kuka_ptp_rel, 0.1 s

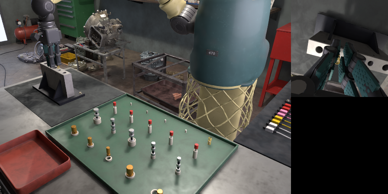R joints 151 28 -8 95 -25 -53 4, 724 -526 166, 0 0 -100, -16 -99 0, 9. Torso joints 582. Camera 1322 344 522, -74 -48 -48, -55 84 0

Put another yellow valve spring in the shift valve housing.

PTP_REL {A1 -0.02, A2 0.02, A3 -0.06, A4 0.16, A5 -0.03, A6 0.18, A7 0.02}
GRIP(7.4)
